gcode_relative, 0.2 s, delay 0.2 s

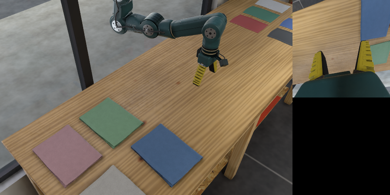R 419 44 277, 0 0 -100, -1 -100 0, 92. Base. Camera 843 -769 1026, -49 52 -70, 73 68 -1

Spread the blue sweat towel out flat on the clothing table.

G91 G1 X1.3 Y-37.5 Z-22.3 A0.0 B0.2 C-0.5 S78.8
